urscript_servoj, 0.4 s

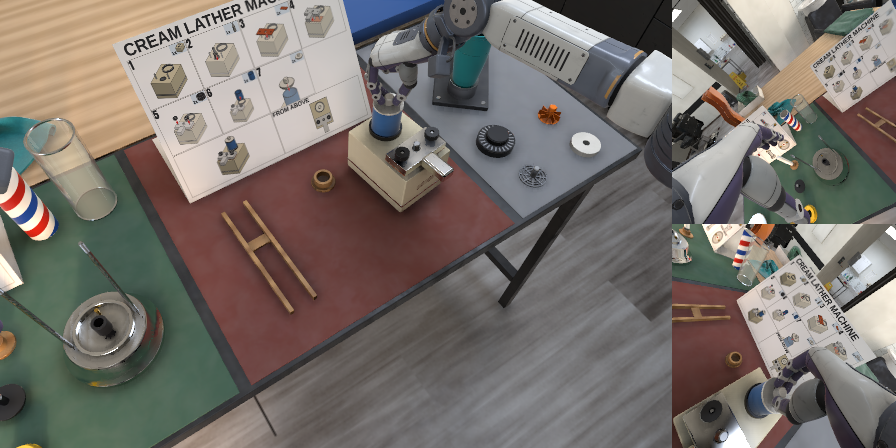R joints 93 45 -97 56 110 -53 -30, 726 -347 181, 3 -3 -100, 83 56 1, 9, tips 15 34 125, 24 58 125, 6 58 125, -10 43 56, -22 42 51. L joints 96 47 -57 101 71 -103 46, 564 233 409, 0 0 -100, -100 0 0, 96, tips 15 12 123, 21 -106 124, 4 -106 125, -13 -107 122, -28 -104 102. Torso joints 679. Camera 227 82 794, 45 -29 -84, -54 -84 0
servoj([1.6241, 0.7857, -1.6858, 0.9749, 1.9151, -0.9203, -0.5220]) # right
rq_move(231) # right
set_thumb([0.015, 0.034, 0.125]) # right
set_index([0.024, 0.058, 0.125]) # right
set_middle([0.006, 0.058, 0.125]) # right
set_ring([-0.010, 0.043, 0.056]) # right
set_little([-0.022, 0.042, 0.051]) # right
servoj([1.6767, 0.8137, -0.9927, 1.7600, 1.2398, -1.7927, 0.8039]) # left
rq_move(0) # left
set_thumb([0.015, 0.012, 0.123]) # left
set_index([0.021, -0.106, 0.124]) # left
set_middle([0.004, -0.106, 0.125]) # left
set_ring([-0.013, -0.107, 0.122]) # left
set_little([-0.028, -0.104, 0.102]) # left
set_torso([0.679])

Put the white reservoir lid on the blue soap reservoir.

servoj([1.6159, 0.7847, -1.6834, 0.9683, 1.9177, -0.9183, -0.5303]) # right
rq_move(255) # right
set_thumb([0.016, 0.054, 0.117]) # right
set_index([0.023, 0.051, 0.123]) # right
set_middle([0.005, 0.045, 0.118]) # right
set_ring([-0.010, 0.043, 0.055]) # right
set_little([-0.021, 0.041, 0.051]) # right
servoj([1.6771, 0.8110, -0.9938, 1.7570, 1.2385, -1.7926, 0.8033]) # left
